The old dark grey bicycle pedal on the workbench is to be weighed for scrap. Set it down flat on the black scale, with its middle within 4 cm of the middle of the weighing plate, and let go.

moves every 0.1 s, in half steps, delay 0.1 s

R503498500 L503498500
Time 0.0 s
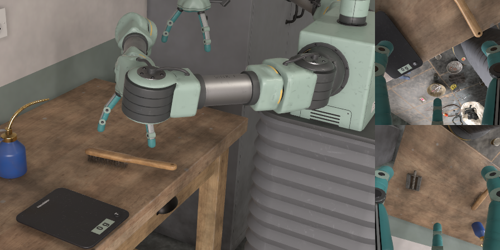C526 R507643684500600499452500412142t500418647i571541647m429541647e566602719 L474667582500600500547500588142t500582647i571459647m429459647e488615513

R503502500 L503502500
R503514500e496518498 L503514500e498518504
R503532500e497536500 L503532500e498534504
R503550500e497552500 L503550500e498550504
R503554500e497556500 L503552500e498552504
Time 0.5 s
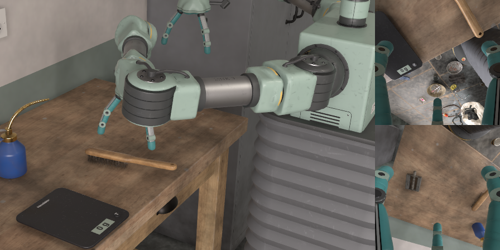C526 R507646684500600499452500412142t500418647i571541647m429541647e566604719 L474670582501600500547500588142t500582647i571459647m429459647e488618513

R503550500e499552498 L503548500e498550504
R504548499e499552498 L503546500e498550504
R506548501e499552498 L504548499e498554504
R506548501e499554498 L504548499e498554504
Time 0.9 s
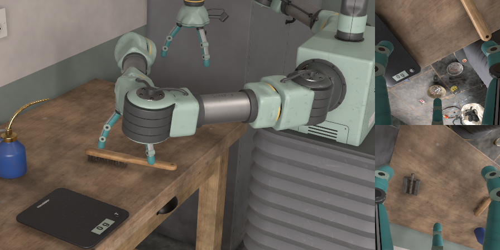C526 R507657684500600499452500412142t500418647i571541647m429541647e566616719 L474681582501600500547500588142t500582647i571459647m429459647e488629513

R503550500e496554498 L503548500e496554505
R503544500e496548498 L503542500e498548507
R503538500e498542497 L502538503e498542507
R503526500e498534497 L504526502e498536507
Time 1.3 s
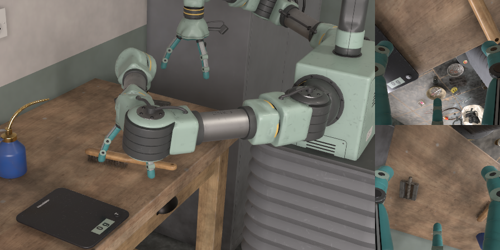C526 R507664684500600499452500412142t500418647i571541647m429541647e566623719 L474688582501600500547500588142t500582647i571459647m429459647e488636513

hold
L503500500
hold
hold
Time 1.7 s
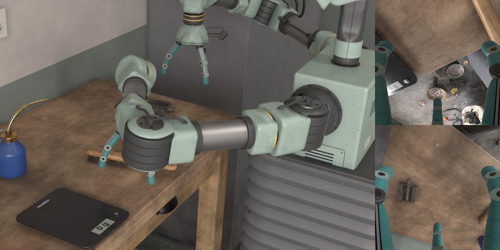C526 R507668684500600499452500412142t500418647i571541647m429541647e566627719 L474692582501600500547500588142t500582647i571459647m429459647e488640513

hold
R513500518 L503492518502494503500t500497500i498501500m502501500
R524500539 L503484538504486505500t500489500i490506500m510506500
R540498568 L506474565504478509500t500488500i490506500m510506500
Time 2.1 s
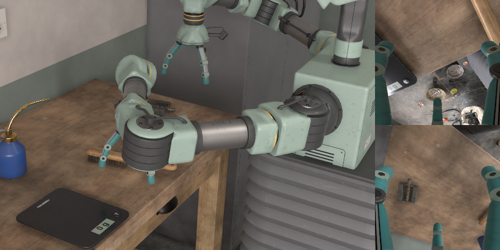C526 R508668685500600500452500412142t500418647i571541647m429541647e566627719 L474692583500600501546500589142t500580647i570460647m430460647e488640514

R553498588 L509470586507472512500t500490500i490506500m510506500
R562500604 L509470603511466514500t500493500i492505500m508505500
R568500612 L508472611513462515500t500494500i496502500m504502500
R569500613 L507476617513462515500t500495500i496502500m504502500
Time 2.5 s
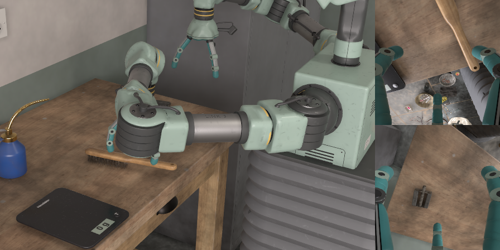C526 R516668701500600499452499412142t500418647i571541647m429541647e577627726 L474687598492600504529498596116t500567647i557467647m443467647e483639524

R569498613 L508478618515462514500t500500501i492505501m508505501
R569498613 L508480618517462513500t500503500i499501500m501501500
R566498613 L508482616517462513500t500498500i494503500m506503500
R566498613 L508486616520462513500t500484500i482510499m518510499
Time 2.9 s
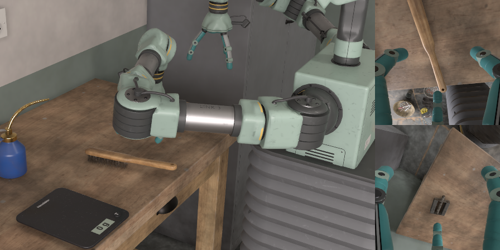C526 R528668721500600499452499412142t500418647i571541647m429541647e593627734 L475683619483598510506491599108t500566647i552470647m448470647e479638543

R566498613 L508490616520462513500t500496500i498501500m502501500
R562498608 L508492618521462512500t500502499i507496499m493496499
R557498597 L508494618521462512500t500508499
R548498582 L505496618523464511500e520500607
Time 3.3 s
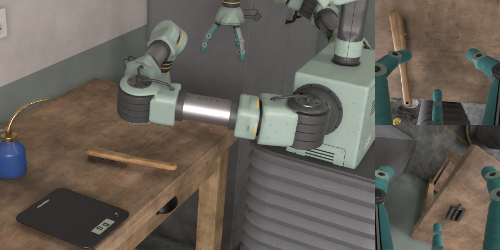C526 R539668741500600499452499412142t500418647i571541647m429541647e606626737 L476682640472595515484480597101t500561647i550471647m450471647e479639562

R538498564 L507498617523464511500e525488601
R529496546 L506500615524464509500e530480597
R519494529 L506502615526464508500e535482598
R512496513 L504506616526466508500e541482596
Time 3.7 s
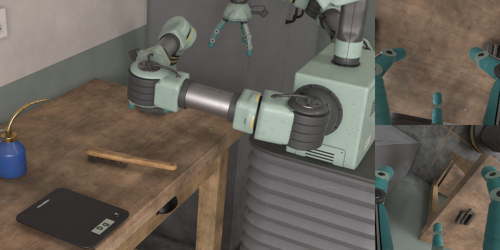C526 R545668753500600499452499412142t500418647i571541647m429541647e612626737 L476682662463591520465466587110t500563647i554469646m446469646e483637580

L504512616528466507500e547492597
L507512617529466509500e554496600
L508516616530466507500e558504599
L507520614530468507500e564514597
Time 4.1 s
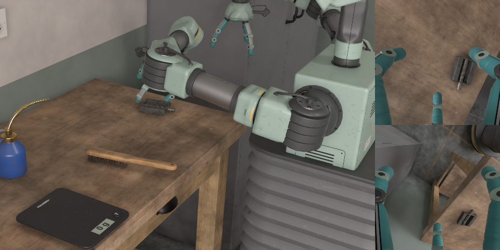C526 R546669754500600499452499412142t500418647i571541647m429541647e613627737 L476684683454585525450451572110t500563647i554469646m446469646e491634597

L503526612532468506500e570522595
L504534604529472506500e573538593
L506534592528474504500e573542583
L506534572524478505500e567540567
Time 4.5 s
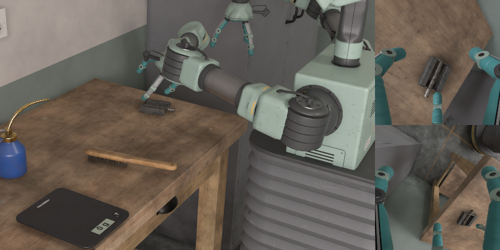C526 R546668754500600499452499412142t500418647i571541647m429541647e613626737 L477689703446578530440439551110t500563647i554469646m446469646e502637614

L503532555520482503500e559540553
L502524536515488504500
L502518523511492502500
L503510510
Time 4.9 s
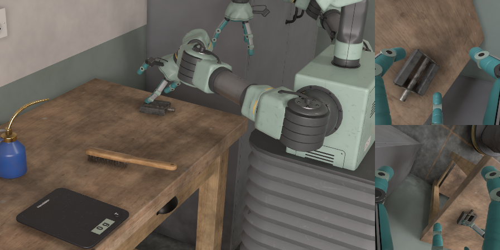C526 R546669754500600499452499412142t500418647i571541647m429541647e612627737 L477695714441574533436433538110t500563647i554469646m446469646e512643624

hold
hold
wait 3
R502496496 L501496494
R501494494 L501494492
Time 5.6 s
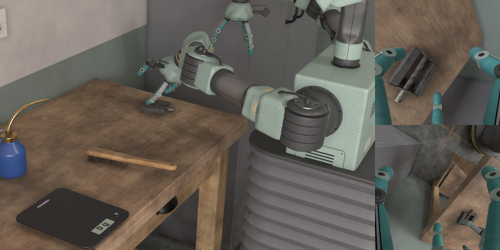C526 R546669754500600499452499412142t500418647i571541647m429541647e612627737 L477696715440573533436432536110t500563647i554469646m446469646e514644625

hold
hold
hold
hold
L499508498
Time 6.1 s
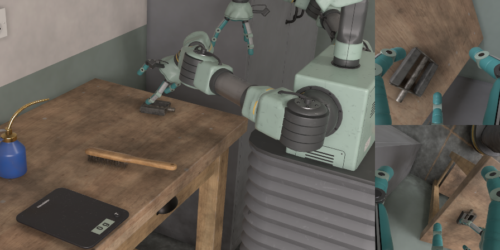C526 R546668754500600499452499412142t500418647i571541647m429541647e612626737 L477696714440573533436432536110t500563647i554469646m446469646e513644625

L496522498
L496536498500502500500
L498542497
L499538496
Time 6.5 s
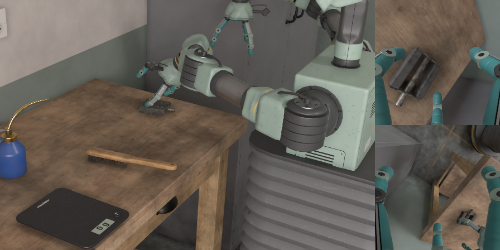C526 R546668754500600499452499412142t500418647i571541647m429541647e612626737 L477699715441573533436432536110t500563647i554469646m446469646e514647625

R502496496 L499530496502502499500
L502520496
L502512496
L502506496
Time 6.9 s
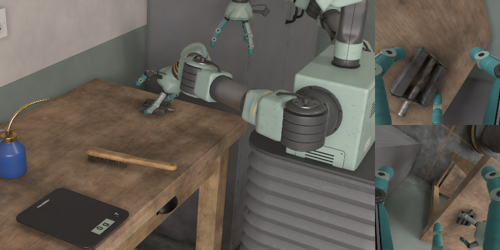C526 R546668754500600499452499412142t500418647i571541647m429541647e612626737 L476705715441573534436432537110t500563647i554469646m446469646e514651625

hold
hold
Li484509500m516509500
hold
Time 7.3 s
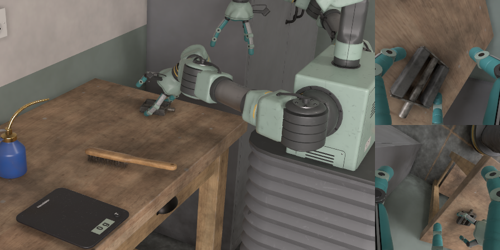C526 R546668754500600499452499412142t500418647i571541647m429541647e613626737 L476706715441573534436432537110t500563647i554469646m446469646e514651625

hold
hold
Li494502500m506502500
hold
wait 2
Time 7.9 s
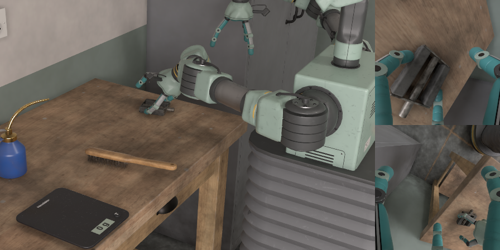C526 R546668754500600499452499412142t500418647i571541647m429541647e613626737 L476707715441573534436432537095t500564647i545476647m455475647e514652625

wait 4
L504494495
hold
hold
L501494494
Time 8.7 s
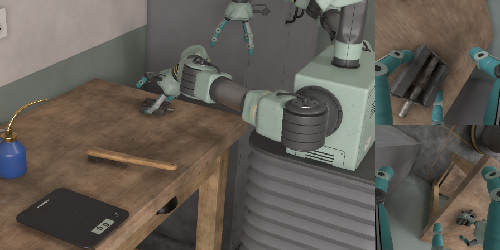C526 R546668754500600499452499412142t500418647i571541647m429541647e613626737 L476707715441573535436432537095t500564647i545476647m455475647e514651625

hold
hold
L502488496
L502478496
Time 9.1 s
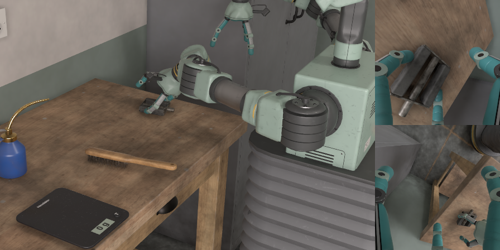C526 R546668754500600499452499412142t500418647i571541647m429541647e613626737 L476706715441573534436432537095t500564647i545476647m455475647e513651625

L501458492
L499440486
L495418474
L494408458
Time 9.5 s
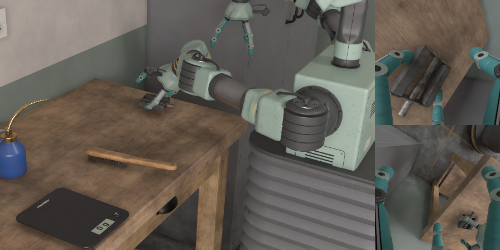C526 R546668754500600499452499412142t500418647i571541647m429541647e613626737 L476701714441573535437432536095t500564647i545476647m455475647e512647624

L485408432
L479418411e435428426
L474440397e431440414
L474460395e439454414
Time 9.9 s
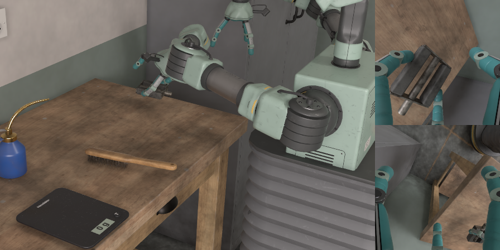C526 R546668754500600499452499412142t500418647i571541647m429541647e613626737 L474686705441573535437432536095t500564647i545476647m455475647e503635614

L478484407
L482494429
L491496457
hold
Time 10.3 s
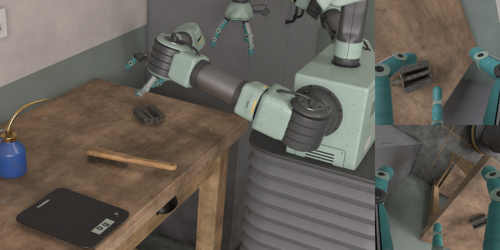C526 R546668754500600499452499412142t500418647i571541647m429541647e613626737 L470681689441573535437432536087t500564647i539477647m460477647e493628600

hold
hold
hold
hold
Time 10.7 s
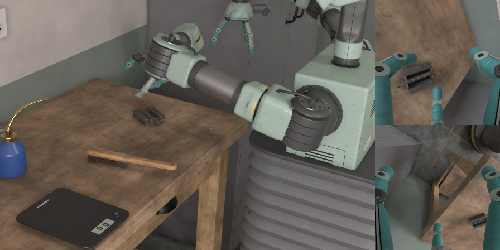C526 R546668754500600499452499412142t500418647i571541647m429541647e613626737 L469681687441573535436432537087t500564647i539477647m460477647e492628598

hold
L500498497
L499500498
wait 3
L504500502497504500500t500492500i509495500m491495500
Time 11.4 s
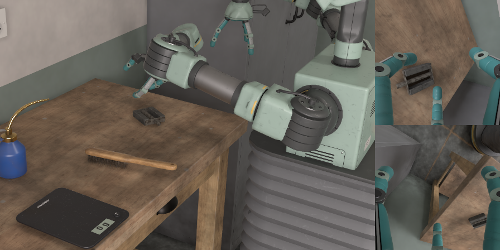C526 R546668754500600499452499412142t500418647i571541647m429541647e613626737 L469682687441573534436432537087t500564647i539477647m460477647e492628598

L507502510495510496500t500498500i514492500m486492500
L510508520492516493500
L510512527491520492500
L513518530489524488500
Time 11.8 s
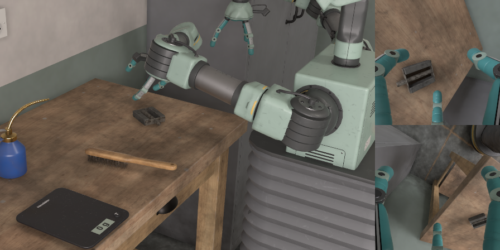C526 R546668754500600499452499412142t500418647i571541647m429541647e613626737 L470683689446576535437435543104t500561647i551470647m448470647e493629599

L514522532489528488500
L514528529489530488500
L512534526489530488500
L510536520492528489500
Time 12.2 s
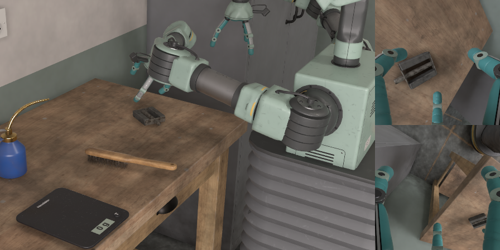C526 R546668754500600499452499412142t500418647i571541647m429541647e613626737 L472688695457582538441443557106t500561647i553470647m447469647e494633603

L505534514493526490500
L505530506494522492500
L504524502495518494500
L503518500498512494500
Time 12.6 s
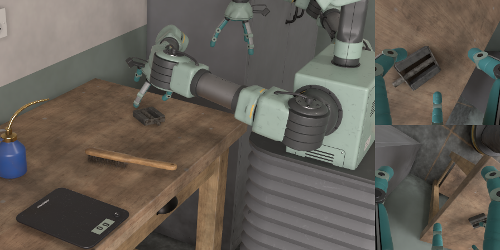C526 R546668754500600499452499412142t500418647i571541647m429541647e613626737 L473694698468586539448450569107t500561647i553470647m447469647e495638605

L502512499499508496500
hold
hold
L502498496500502500500
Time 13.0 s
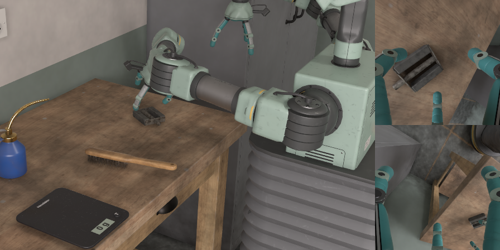C526 R546668754500600499452499412142t500418647i571541647m429541647e613626737 L473697699472587540450451571107t500561647i553470647m447469647e495640605

hold
hold
L499508498
L496522498500502500500
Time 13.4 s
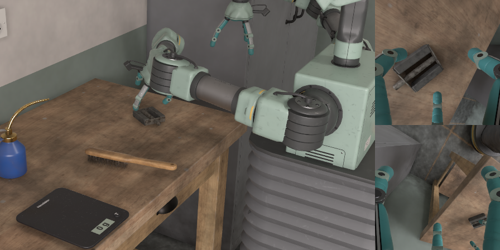C526 R546668754500600499452499412142t500418647i571541647m429541647e613626737 L473697699473587540450452572107t500561647i553470647m447469647e495640605

L496536501500504500500
L496542501500506500500
L497540500
L498532497
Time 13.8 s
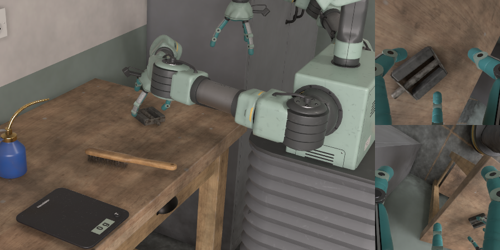C526 R546668754500600499452499412142t500418647i571541647m429541647e613626737 L472703700474588540452452573107t500561647i553470647m447469647e495644606

L499522496
L501514494
hold
hold
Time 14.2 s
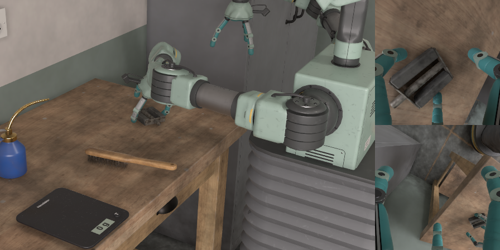C526 R546668754500600499452499412142t500418647i571541647m429541647e613626737 L472708699474588541452452573106t500561647i553470647m447470647e495648606

L500500497
hold
Lm501499500
Li491505500m510505500
Li484509500m516509500
Li486508500m514508500
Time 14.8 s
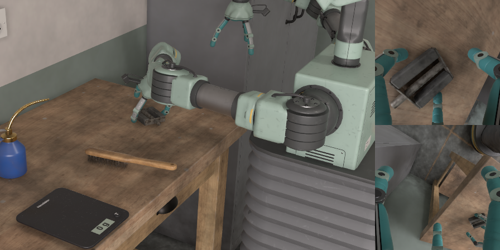C526 R546668754500600499452499412142t500418647i571541647m429541647e613626737 L472708699474588540452452574101t500561647i549472647m451472647e495648606

Li491505500m511506500
hold
Lm508502500
Li493501500
hold
Lm507501499
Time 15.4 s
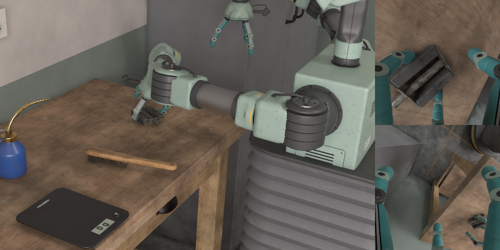C526 R546668754500600499452499412142t500418647i571541647m429541647e613626737 L472708699474588541452452573090t500562647i543477647m457477647e495648606

Li493502499
hold
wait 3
L504494495
hold
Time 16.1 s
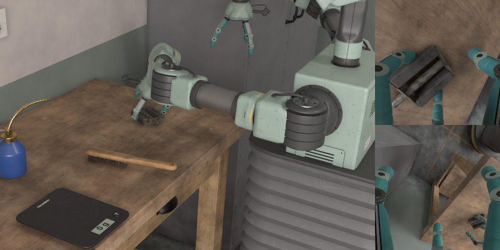C526 R546668754500600499452499412142t500418647i571541647m429541647e613626737 L472708699474588541452452573090t500562647i543477647m457477647e495648606

hold
hold
L502488496
L502476496
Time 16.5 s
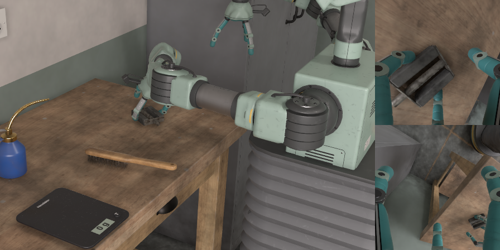C526 R546668754500600499452499412142t500418647i571541647m429541647e613626737 L472708699474588541452452573090t500562647i543477647m457476647e495648606

L501456494
L500438487
L498418474
L494406458
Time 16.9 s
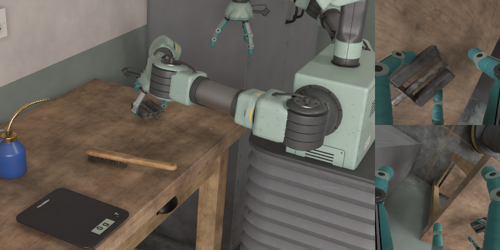C526 R546668754500600499452499412142t500418647i571541647m429541647e613626737 L472699698474587541452452573090t500562647i543477647m457476647e494642604

L485408432
L479420411
L474442397
L472462399
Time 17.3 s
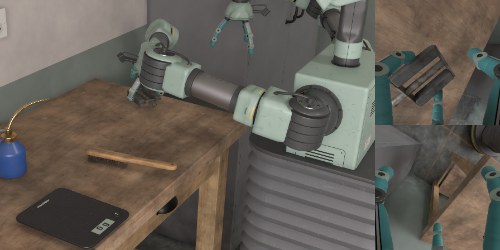C526 R546668754500600499452499412142t500418647i571541647m429541647e613626737 L469686687473587541453451573090t500562647i543477647m457476647e489634595

L476478413
L482488431
L491494457
hold
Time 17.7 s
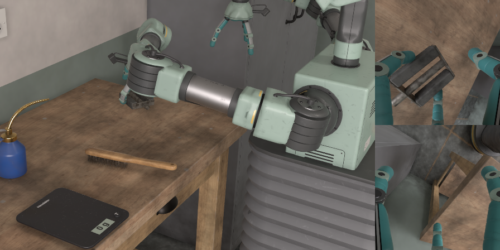C526 R546668754500600499452499412142t500418647i571541647m429541647e613626737 L465682673474587541452451573090t500562647i543477647m457476647e484630580

L501496492
hold
hold
hold
hold
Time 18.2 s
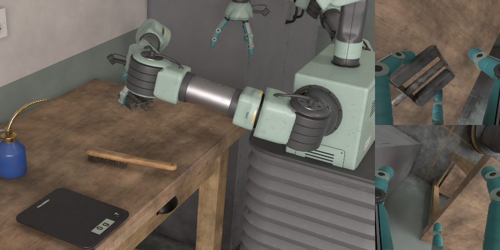C526 R546668754500600499452499412142t500418647i571541647m429541647e613626737 L465682671474588541452452573090t500562647i543477647m457476647e483630577

L500498497
hold
hold
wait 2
L497494475
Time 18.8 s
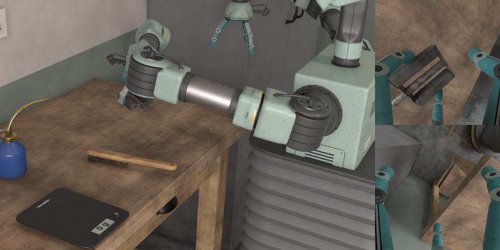C526 R546668754500600499452499412142t500418647i571541647m429541647e613626737 L465683671474588541452452573090t500562647i543477647m457476647e483630577

L490492453
L480490423
L478488402
L472488384
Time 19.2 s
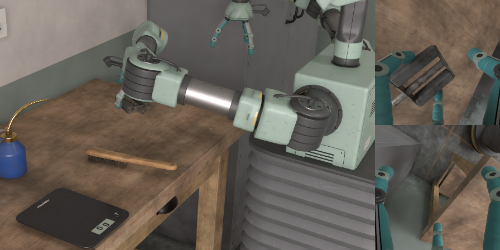C526 R546668754500600499452499412142t500418647i571541647m429541647e613626737 L462682663474587541452451573090t500562647i543477647m457476647e482630571

L470488375
L469488371
L468488369
L467488368
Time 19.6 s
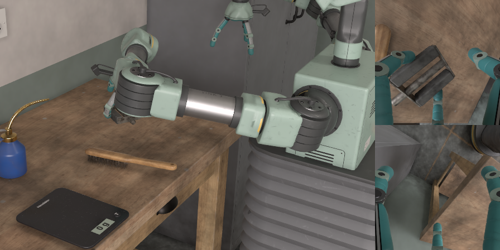C526 R546668754500600499452499412142t500418647i571541647m429541647e613626737 L457680642474587541452451573090t500562647i543477647m457476647e480630551

L467490368
L467492368
L465494369
L465494369
